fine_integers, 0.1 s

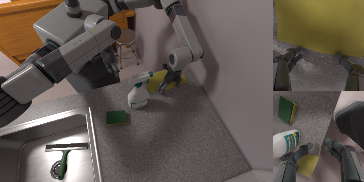R 365 -116 1041, 19 -8 -98, -88 43 -21, 30, tips 0 -24 145, 12 23 147, -12 23 147. L 646 -3 927, 4 -6 -100, 57 82 -2, 90, tips 0 54 145, 12 -52 147, -12 -53 147. Camera 663 -423 1602, -23 41 -88, 88 47 -1
36507,-11607,104139,-15995,25568,-2607,3002,0,-2403,14549,1151,2315,14687,-1152,2303,14667,64646,-344,92745,9277,29399,-632,9009,0,5446,14546,1152,-5246,14715,-1152,-5299,14675

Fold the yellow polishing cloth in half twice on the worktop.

36511,-11604,104111,-16000,25566,-2596,3003,0,-2466,14540,1152,2355,14690,-1151,2347,14672,67649,-2176,92698,8133,29629,-593,8967,0,5421,14561,1151,-5319,14677,-1152,-5311,14681
